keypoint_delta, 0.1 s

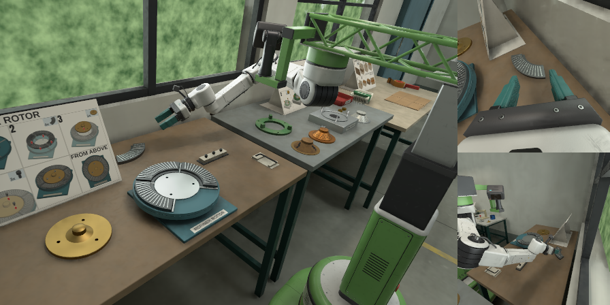R -215 581 1230, -76 53 -38, -45 0 89, 62. Base. Camera 700, 6 49 87, 99 -13 0

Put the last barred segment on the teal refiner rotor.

R472502496529501478506501464 B500500500
